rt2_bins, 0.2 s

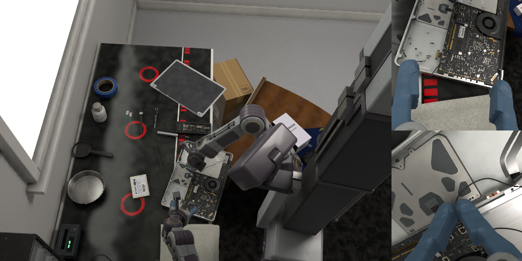R 398 -224 38, 10 -5 -99, -39 -92 0, 0. L 391 -6 154, -6 -71 -70, -100 9 0, 72. Base. Camera 301 486 1491, 7 -53 -85, -98 -20 4

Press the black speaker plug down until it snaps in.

0 129 127 125 128 128 128 205 128 128 128 128 128 128 0 128 128 128
